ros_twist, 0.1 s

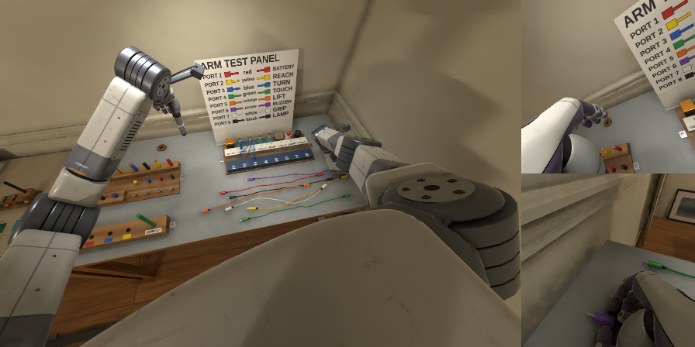R 373 -627 -1, -11 -50 -86, -98 21 0, 11, tips 18 28 106, 18 66 108, 7 44 74, -10 40 66, -21 39 59. L 625 -13 356, 0 0 -100, -100 0 0, 96, tips 15 12 123, 21 -106 124, 4 -106 125, -13 -107 122, -28 -104 102. Base. Camera 112 -32 741, 48 -25 -84, -46 -89 0

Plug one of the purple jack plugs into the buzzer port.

right_twist: {linear: {x: 0.000, y: -0.001, z: -0.006}, angular: {x: 0.00, y: 0.00, z: 0.00}}
right_gripper: {position: 0.011}
right_thumb: {thumb_x: 0.000, thumb_y: 0.000, thumb_z: 0.000}
right_index: {index_x: 0.000, index_y: 0.000, index_z: 0.000}
right_middle: {middle_x: 0.000, middle_y: 0.000, middle_z: 0.000}
right_ring: {ring_x: 0.000, ring_y: 0.000, ring_z: 0.000}
right_little: {little_x: 0.000, little_y: 0.000, little_z: 0.000}
left_twist: {linear: {x: 0.000, y: 0.000, z: 0.000}, angular: {x: 0.00, y: 0.00, z: 0.00}}
left_gripper: {position: 0.096}
left_thumb: {thumb_x: 0.000, thumb_y: 0.000, thumb_z: 0.000}
left_index: {index_x: 0.000, index_y: 0.000, index_z: 0.000}
left_middle: {middle_x: 0.000, middle_y: 0.000, middle_z: 0.000}
left_ring: {ring_x: 0.000, ring_y: 0.000, ring_z: 0.000}
left_little: {little_x: 0.000, little_y: 0.000, little_z: 0.000}
cmd_vel: {linear: {x: 0.000, y: 0.000}, angular: {z: 0.00}}
